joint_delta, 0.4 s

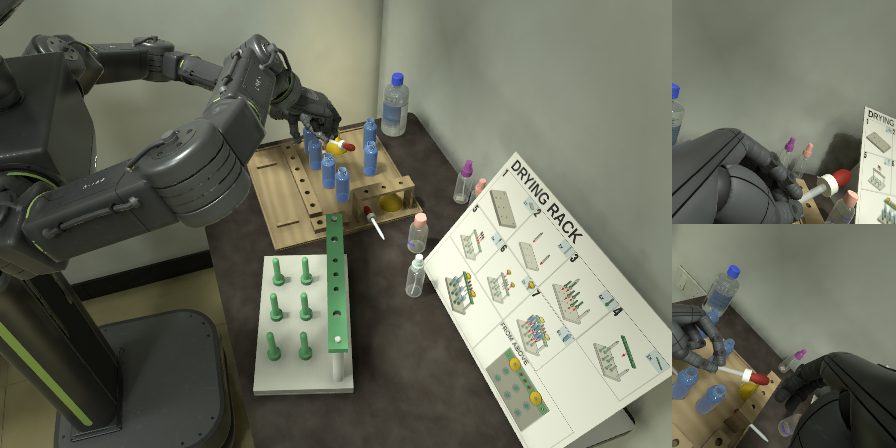R joints 119 23 -106 105 79 -67 76, 523 0 257, -1 0 -100, 98 17 -1, 44, tips 13 11 105, 20 67 105, 6 68 105, -9 34 55, -18 33 50. L joints 45 52 -57 112 26 -24 109, 573 93 166, 26 -88 -40, -97 -23 -11, 0, tips 13 -33 104, 19 -44 104, 5 -47 105, -9 -35 48, -18 -35 44. Torso joints 637. Base. Camera 383 -762 875, 15 65 -75, 97 -24 -1

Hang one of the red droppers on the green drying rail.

R499500499501498501502501t500500500i500500500r500500499l500500499 L227313702523235548622500t499495498i499500500m500503498r500500500l500500500 T501 B500500500
